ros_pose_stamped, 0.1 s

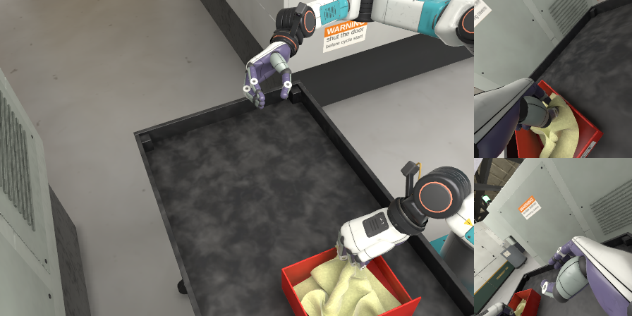R 569 -218 1090, 17 95 -26, 98 -17 0, 33, tips 15 24 122, 21 72 123, 4 72 123, -13 72 119, -28 74 108. L 542 98 931, 1 -1 -100, -96 27 -1, 0, tips 18 -54 119, 16 -69 123, 6 -37 83, -8 -29 64, -17 -31 57. Camera 853 438 1698, -19 -64 -74, -93 36 -8
right_pose: {position: {x: 0.5686, y: -0.2176, z: 1.0895}, orientation: {x: -0.609, y: -0.510, z: -0.465, w: 0.391}}
right_gripper: {position: 0.0327}
right_thumb: {thumb_x: 0.0155, thumb_y: 0.0240, thumb_z: 0.1218}
right_index: {index_x: 0.0208, index_y: 0.0717, index_z: 0.1229}
right_middle: {middle_x: 0.0039, middle_y: 0.0717, middle_z: 0.1226}
right_ring: {ring_x: -0.0126, ring_y: 0.0725, ring_z: 0.1195}
right_little: {little_x: -0.0277, little_y: 0.0742, little_z: 0.1077}
left_pose: {position: {x: 0.5421, y: 0.0983, z: 0.9308}, orientation: {x: -0.604, y: 0.797, z: -0.004, w: 0.001}}
left_gripper: {position: 0.0000}
left_thumb: {thumb_x: 0.0184, thumb_y: -0.0542, thumb_z: 0.1192}
left_index: {index_x: 0.0159, index_y: -0.0689, index_z: 0.1225}
left_middle: {middle_x: 0.0061, middle_y: -0.0370, middle_z: 0.0826}
left_ring: {ring_x: -0.0076, ring_y: -0.0290, ring_z: 0.0639}
left_little: {little_x: -0.0171, little_y: -0.0312, little_z: 0.0565}

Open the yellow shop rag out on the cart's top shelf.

right_pose: {position: {x: 0.5686, y: -0.2177, z: 1.0895}, orientation: {x: -0.609, y: -0.510, z: -0.465, w: 0.391}}
right_gripper: {position: 0.0326}
right_thumb: {thumb_x: 0.0154, thumb_y: 0.0230, thumb_z: 0.1220}
right_index: {index_x: 0.0208, index_y: 0.0713, index_z: 0.1230}
right_middle: {middle_x: 0.0039, middle_y: 0.0719, middle_z: 0.1227}
right_little: {little_x: -0.0277, little_y: 0.0742, little_z: 0.1080}
left_pose: {position: {x: 0.5425, y: 0.0931, z: 0.9728}, orientation: {x: -0.604, y: 0.797, z: -0.008, w: 0.004}}
left_thumb: {thumb_x: 0.0173, thumb_y: -0.0657, thumb_z: 0.1133}
left_index: {index_x: 0.0173, index_y: -0.0565, index_z: 0.1199}
left_middle: {middle_x: 0.0061, middle_y: -0.0350, middle_z: 0.0794}
left_ring: {ring_x: -0.0078, ring_y: -0.0292, ring_z: 0.0626}
left_little: {little_x: -0.0166, little_y: -0.0312, little_z: 0.0573}
